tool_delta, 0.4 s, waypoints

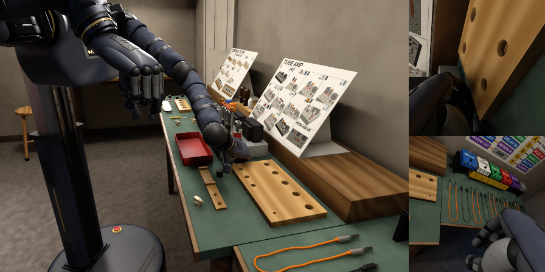R -108 138 441, 0 100 0, 96 0 -29, 6, tips 15 32 124, 15 62 125, 6 43 74, -10 40 66, -21 39 60. L 104 449 822, -16 80 57, -96 0 -26, 7, tips 17 -31 106, 18 -63 108, 6 -43 74, -10 -40 66, -22 -39 60. Base. Camera 450, 0 38 92, 100 0 0

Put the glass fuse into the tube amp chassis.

R499500500500500500501t500501500i500501501m500500500r500500500l500500500 L501500501499501500493t500495500i500505500m500499500r500500500l501501500 B500500500
